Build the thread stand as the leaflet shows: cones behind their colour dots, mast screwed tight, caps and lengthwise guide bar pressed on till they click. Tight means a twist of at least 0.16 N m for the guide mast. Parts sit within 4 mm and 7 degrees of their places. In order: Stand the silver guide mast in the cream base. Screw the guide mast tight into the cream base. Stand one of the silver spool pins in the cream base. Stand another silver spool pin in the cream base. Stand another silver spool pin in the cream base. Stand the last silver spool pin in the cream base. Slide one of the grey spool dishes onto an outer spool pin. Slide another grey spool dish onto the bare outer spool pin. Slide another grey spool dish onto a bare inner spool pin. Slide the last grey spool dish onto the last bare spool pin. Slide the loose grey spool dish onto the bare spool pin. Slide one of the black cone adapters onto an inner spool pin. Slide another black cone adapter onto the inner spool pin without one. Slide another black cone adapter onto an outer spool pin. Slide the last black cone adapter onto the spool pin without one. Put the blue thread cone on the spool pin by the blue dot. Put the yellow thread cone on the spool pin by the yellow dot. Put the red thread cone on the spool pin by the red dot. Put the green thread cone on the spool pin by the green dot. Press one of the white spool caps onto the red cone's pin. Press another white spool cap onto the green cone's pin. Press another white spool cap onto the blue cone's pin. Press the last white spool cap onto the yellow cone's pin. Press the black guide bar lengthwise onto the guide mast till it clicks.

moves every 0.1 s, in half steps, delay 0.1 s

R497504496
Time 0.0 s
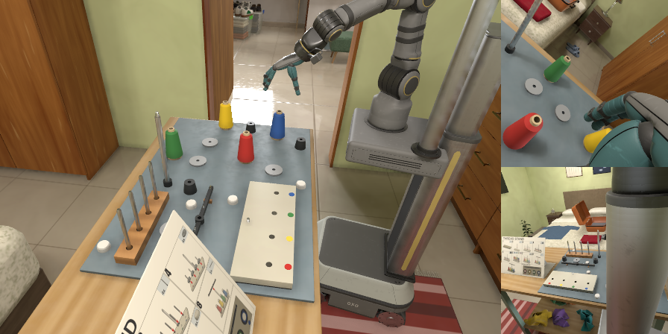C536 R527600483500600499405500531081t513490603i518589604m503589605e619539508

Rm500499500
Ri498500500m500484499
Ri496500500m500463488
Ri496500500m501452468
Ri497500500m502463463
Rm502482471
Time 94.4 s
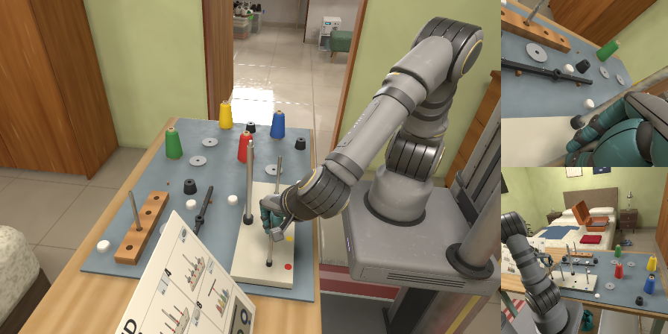C536 R514629369501600504449496586000t512532605i518544606m504547605e581542388

Ri499495498
hold
hold
Ri499497499
R499508502
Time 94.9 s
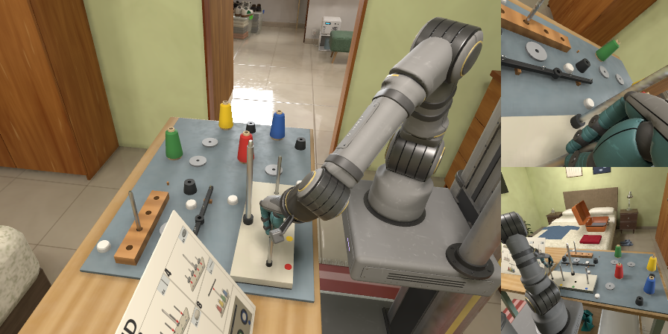C536 R515630369501600505449496586001t512532605i518543606m504547605e581542388

R497496501
R499504502
R497500501
hold
hold
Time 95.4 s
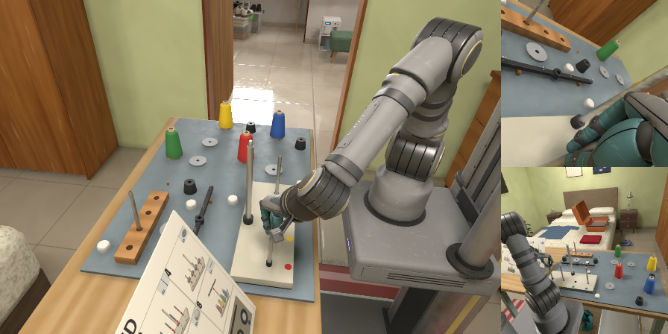C536 R515629369501600505449496586001t512532605i518544606m504547605e581542388

hold
hold
hold
R499518502t502510497i500495498m500494497
R499518502
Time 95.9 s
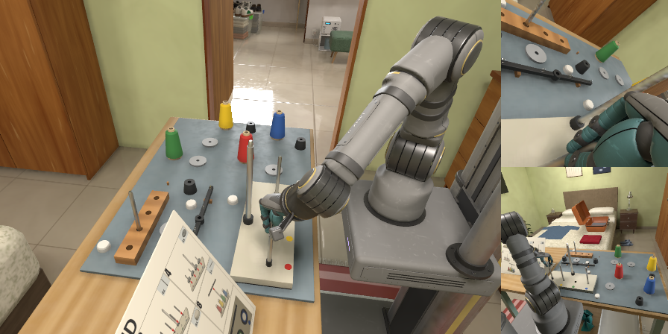C536 R515629369501600505449496586001t512532605i518544606m504547605e581542388

R501532503
R499530502t501507498i499497499m500496498
R499530502t500502499i499499499m500499499
Rt500499500i499500500m500501500
Rt500498500i500501500m501501500
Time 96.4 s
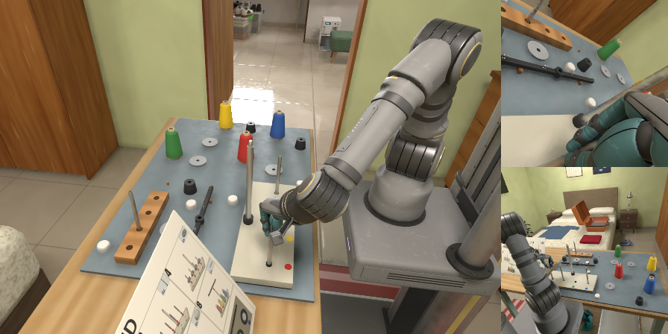C536 R515632369501600505449496586001t513532605i518544606m503547605e580543387

Rt500498500i500502500m501502500
Rt500498500i500503500m500502500
Rt500495500i500508500m500505500
Rt500491500i500511500m500509500
Rt500493500m500507500
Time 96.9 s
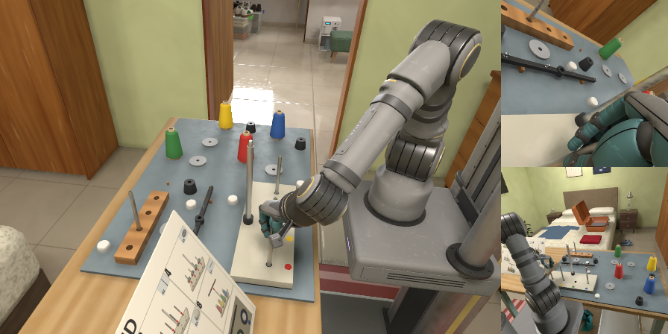C536 R515634369501600505449496586008t512529605i518548606m503551606e580543386

Rm500503500
hold
hold
R499492502
R498474504m500501500
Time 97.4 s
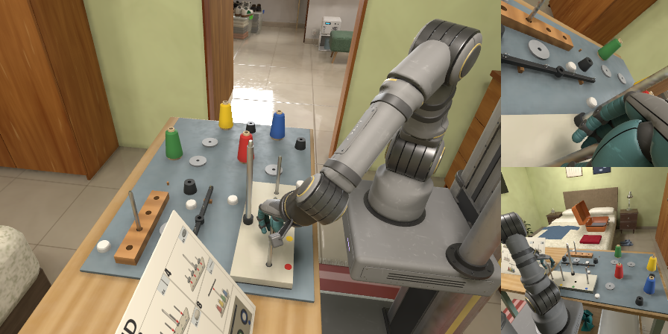C536 R514633369501600505449496586022t512522605i518557606m503557606e580543386

R496448505500498500500t500498500i500502500m500502500
R485424508500492500500
R450426525500480500500
R409440540498468499500
R376462553498460499500
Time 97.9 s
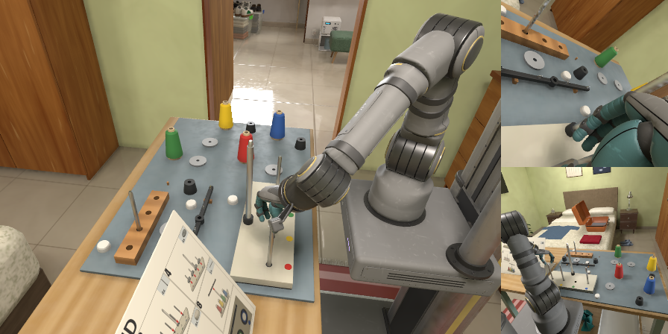C536 R512623370501600505445496584026t512520605i518559606m503558606e583541391

R358484560497456501500
R350502565497454501500
R347508568497452501500
R346510570496452503500
R346512570496452503500
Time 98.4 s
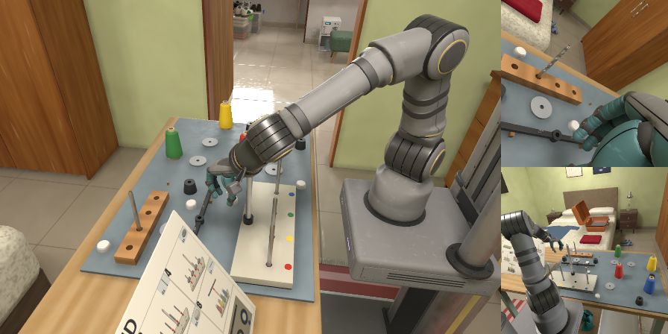C536 R486616381501600503424499565026t512520605i518559606m503559606e576543391

R344512569496452503500
R344514569499452502500
R347516568499452502500
R356520563497454501500
R374526557496460503500
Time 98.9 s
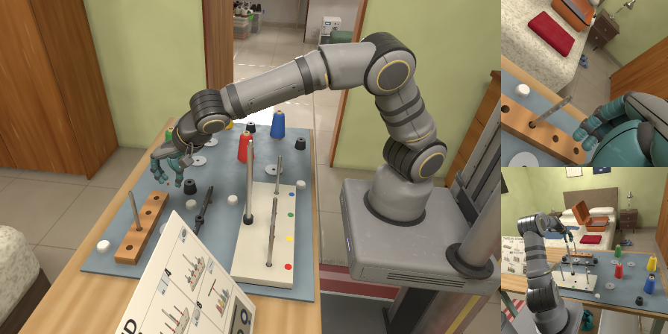C536 R456616393501600503407500538026t512520605i518559606m503559606e557552394

R396534549495466502500
R426540537496474503500
R450542525496482503500
R473534514
R488526507497494501500
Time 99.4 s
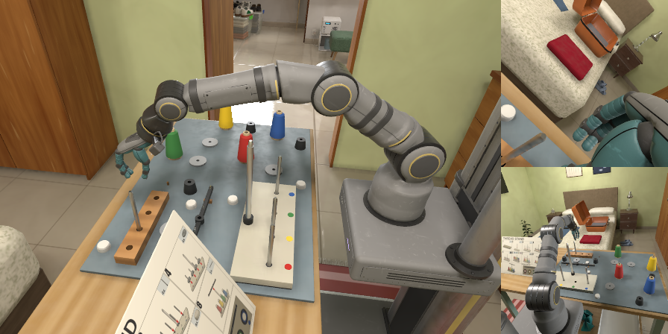C536 R436620402500600501401500516026t512520605i518559606m503559606e541567403

hold
hold
R500512500500500500500
hold
hold
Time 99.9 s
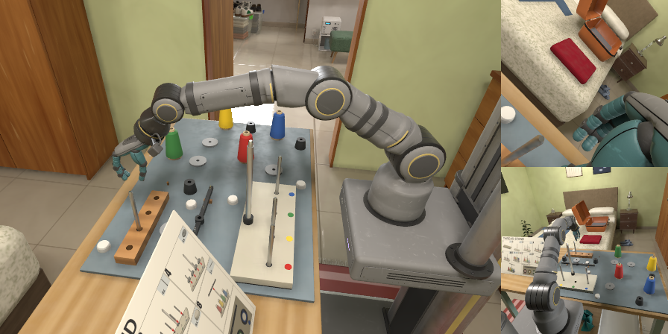C536 R435622403500600500401500514026t512520605i518559606m503559606e539569404

R502516501
R501520503
hold
R499516502
hold
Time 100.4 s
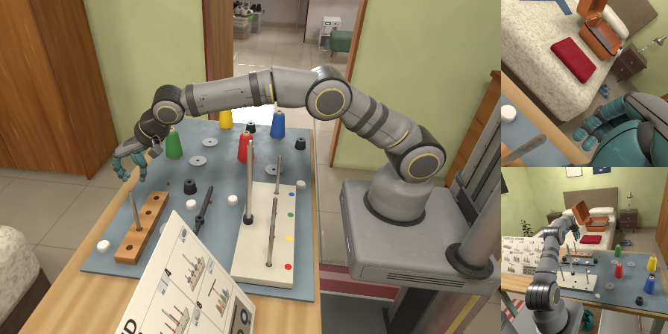C536 R435623403500600501401500514026t512520605i518559606m503559606e539569404

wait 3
R502512501
R502516501
R502518501
hold
hold
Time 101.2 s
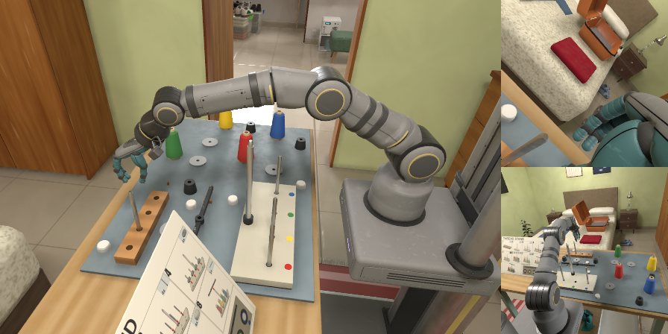C536 R435623403500600501401500514026t512520605i518559606m503559606e539569404

hold
R501514498
R500524491
R500536482
R499552470
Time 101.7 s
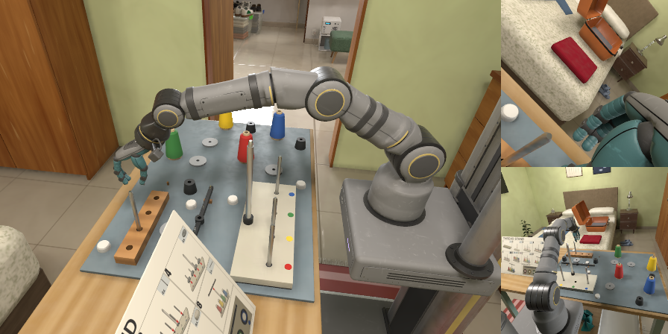C536 R435625402500600500401500514026t512520605i518559606m503559606e539569404

R497560465t500505500i500495500m500496500
R498558468t500507500i500493500m500494500
R497548474i500493500
R499536484t500506499i500493499m500494499
Rt500506499i500493499m500494499
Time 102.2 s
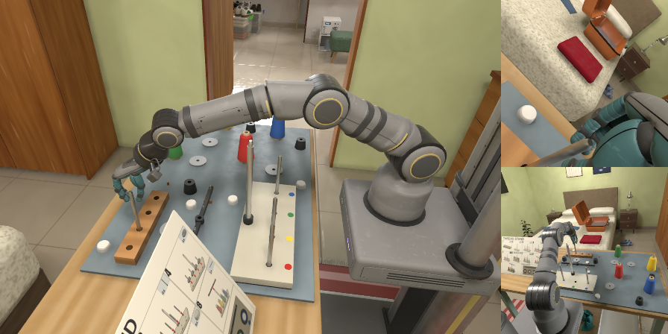C536 R434633396500600501401500514014t512526605i518552606m503553606e538572400

Rt500505500i500494500m500494500
Rt500504500i500495500m500495500
Rt500498500i500501500m500495500
R500512500m500495500
Rt501505499i499495499m500500499
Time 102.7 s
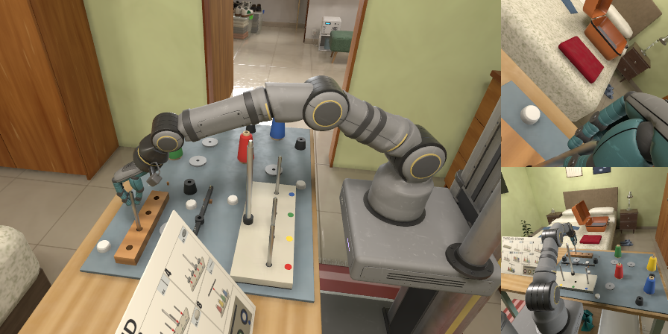C536 R434634395500600501401500514005t512529605i518548606m503545605e537573400

Rt501511498i499492498m500500499
Rt501509498
Rt501506498i500494498
Rt501507498i500493498
Rt502508497i499493497
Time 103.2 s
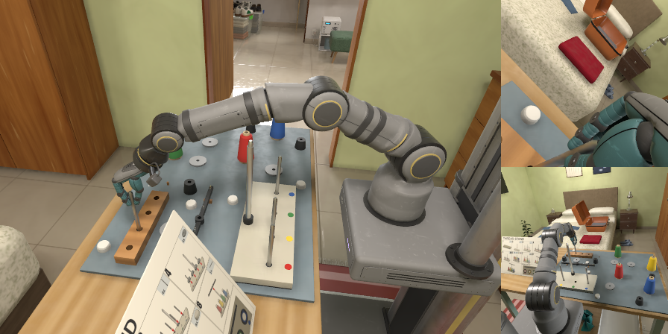C536 R434634395500600501401500514003t512530605i518547606m503545605e537573400

R501508503t502509497i499492497m500499499
R501492503
R501472503499498502500
R502442501499492502500
R503416504498484499500t502509497
